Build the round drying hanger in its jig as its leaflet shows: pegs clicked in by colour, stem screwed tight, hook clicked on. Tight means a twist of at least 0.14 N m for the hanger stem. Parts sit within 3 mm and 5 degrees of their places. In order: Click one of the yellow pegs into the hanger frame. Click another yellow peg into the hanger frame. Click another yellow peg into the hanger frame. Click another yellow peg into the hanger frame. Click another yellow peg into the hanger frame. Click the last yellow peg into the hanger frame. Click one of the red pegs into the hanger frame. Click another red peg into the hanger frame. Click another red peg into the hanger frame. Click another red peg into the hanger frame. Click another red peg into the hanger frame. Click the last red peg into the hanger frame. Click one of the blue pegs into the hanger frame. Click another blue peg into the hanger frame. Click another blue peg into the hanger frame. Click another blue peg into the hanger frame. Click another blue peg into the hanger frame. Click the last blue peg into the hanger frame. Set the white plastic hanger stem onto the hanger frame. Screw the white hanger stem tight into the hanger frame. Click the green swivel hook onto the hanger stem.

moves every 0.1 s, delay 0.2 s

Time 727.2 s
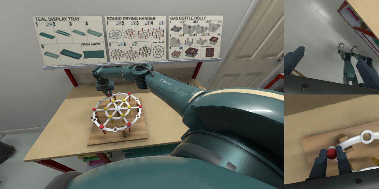C542 R438622387497598521599501511022e502551337 L363567247500600500580500561110e385510175 E463542

R501499500
R500490500
R500479500500500500504
R502465499
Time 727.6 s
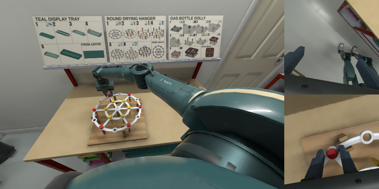C542 R438621386497598521599501511032e502551337 L363567247500600500580500561110e385510175 E463542

R508456499e516472510 Le501500500
R520456500e529469515
R533463500
R546476500
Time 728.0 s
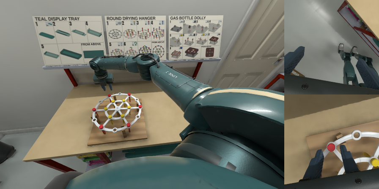C542 R442603386497598521599501512036e511539342 L363567247500600500580500561110e385509175 E463542

R554489499
R558497499
R558500499e557495505
R559501499e556495500
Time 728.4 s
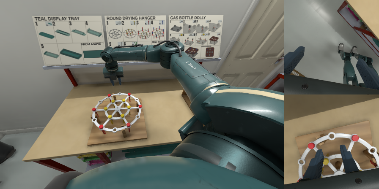C542 R460596386496598521599501512036e528534347 L363567247500600500580500561110e385509175 E463542

R560500498
R560499499
R560499501
R557499502
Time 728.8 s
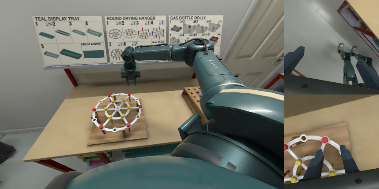C542 R489596385496598521599501512036e560533346 L363567247500600500580500561110e385509175 E463542

R556499502
R554499500
R555501498
R556502498
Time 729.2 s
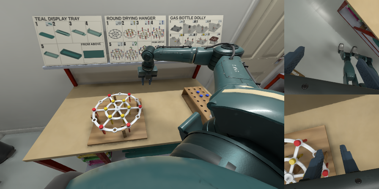C542 R510595386496598521599501512036e576535341 L363567247500600500580500561110e385509175 E463542

R557502499
R557502499
R558503499
R558502499
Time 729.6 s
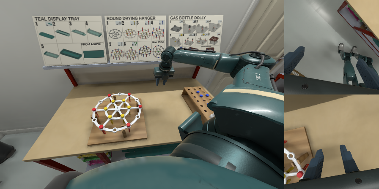C542 R534596385496598521599501512036e593539329 L363567247500600500580500561110e385509175 E463542

R558500499e523513468
R557499499e520513470
R557499499e516512473
R555500499e513508476
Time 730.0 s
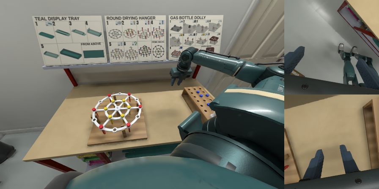C542 R559596384496598521599501512036e606543315 L363567247500600500580500561110e385509175 E463542

R554501499e511509477
R554501499
R556502500
R559502500
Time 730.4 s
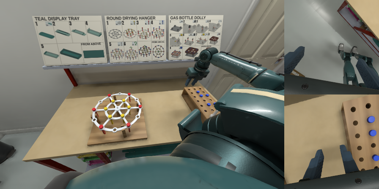C542 R583596384496598521599501512036e612548304 L363567247500600500580500561110e385509175 E463542

R557504500
R549516503e501503497
R538530506e498505505
R520540509
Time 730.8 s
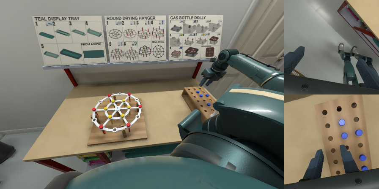C542 R607598384496598521599501512036e614549298 L363567247500600500580500561110e385509175 E463542

R505541510
R500533507
R499521504
R500510502
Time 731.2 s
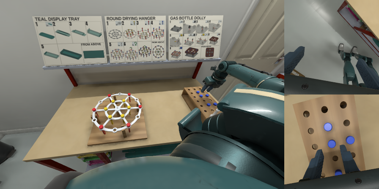C542 R615615387497598520599501512036e613551300 L363567247500600500580500561110e385509175 E463542

hold
hold
R499500500
R499502500
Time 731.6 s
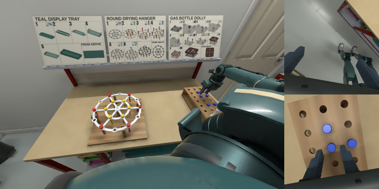C542 R615618388497598521599501511036e612550302 L363567247500600500580500561110e385509175 E463542

R499511502
R499520505
R499519505
R500512503
